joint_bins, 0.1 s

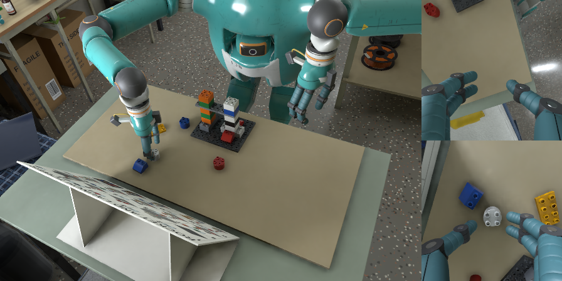R joints 104 56 -66 91 89 -93 -148, 558 -148 53, 0 0 -100, -90 -44 0, 43, tips 0 -31 145, 12 30 146, -12 29 146. L joints 129 87 -78 116 114 -97 29, 435 249 202, 0 0 -100, -87 50 0, 43, tips 0 31 145, 12 -29 147, -12 -29 147. Torso joints 377. Base. Camera 1056 305 784, -59 -31 -75, -38 92 -8

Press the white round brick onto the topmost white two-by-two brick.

127 128 128 128 127 129 128 87 128 128 128 128 128 128 128 128 128 128 128 128 128 128 128 128 87 128 128 128 128 128 128 128 128 128 128 128 128 128
